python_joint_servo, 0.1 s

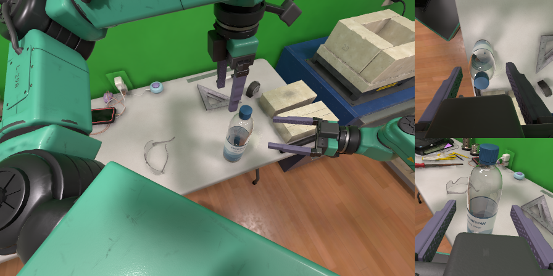R joints 59 64 -68 108 145 -55 -80, 413 -41 234, -9 95 -31, 100 9 1, 80. L joints 105 46 -73 123 114 -107 -144, 374 102 355, 0 0 -100, 73 68 0, 64. Torso joints 754. Camera 113 28 629, 45 21 -87, 42 -91 0
right.servo_j([1.033, 1.116, -1.195, 1.889, 2.533, -0.951, -1.396])
right.gripper.move(0.080)
left.servo_j([1.824, 0.801, -1.271, 2.155, 1.995, -1.862, -2.519])
left.gripper.move(0.064)
torso.move(0.754)

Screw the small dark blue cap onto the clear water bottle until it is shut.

finish()
